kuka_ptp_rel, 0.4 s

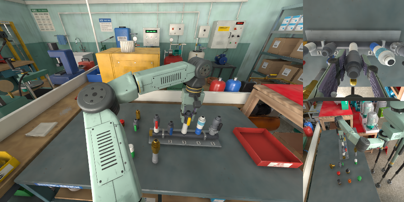R joints -34 114 77 100 64 97 112, 664 -169 152, 0 -1 -100, -4 -100 1, 33. Torso joints 614. Base. Camera 245 2 515, 84 1 -54, 2 -100 0

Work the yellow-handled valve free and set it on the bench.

PTP_REL {A1 0.22, A2 -0.21, A3 0.34, A4 -0.06, A5 0.29, A6 -0.20, A7 0.01}
GRIP(22.6)
